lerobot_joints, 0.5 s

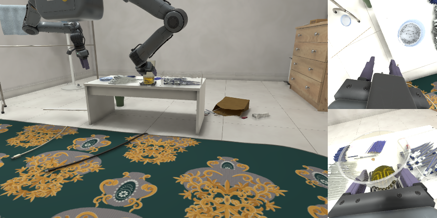R joints 24 61 -103 121 59 -35 -138, 364 -233 382, 83 14 -54, 17 -99 0, 83. L joints 27 61 -55 133 -81 -48 121, 314 258 412, 26 0 -97, -40 -91 -11, 44. Torso joints 9. Base. Camera -929 -959 584, 86 41 -29, 43 -90 -1
{"right_j1.pos": 23.9, "right_j2.pos": 61.4, "right_j3.pos": -102.7, "right_j4.pos": 120.8, "right_j5.pos": 58.6, "right_j6.pos": -34.9, "right_j7.pos": -138.3, "right_grip.pos": 88, "left_j1.pos": 26.6, "left_j2.pos": 61.0, "left_j3.pos": -55.2, "left_j4.pos": 132.7, "left_j5.pos": -80.6, "left_j6.pos": -48.4, "left_j7.pos": 121.1, "left_grip.pos": 47, "t1.pos": 8.7, "forward.pos": 0.0, "left.pos": 0.0, "turn_left.pos": 0.0}

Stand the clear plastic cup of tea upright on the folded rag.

{"right_j1.pos": 22.7, "right_j2.pos": 61.5, "right_j3.pos": -103.0, "right_j4.pos": 121.7, "right_j5.pos": 60.2, "right_j6.pos": -34.7, "right_j7.pos": -139.9, "right_grip.pos": 100, "left_j1.pos": 26.5, "left_j2.pos": 61.1, "left_j3.pos": -55.2, "left_j4.pos": 132.8, "left_j5.pos": -80.5, "left_j6.pos": -48.5, "left_j7.pos": 121.1, "left_grip.pos": 47, "t1.pos": 8.7, "forward.pos": 0.0, "left.pos": 0.1, "turn_left.pos": 0.0}
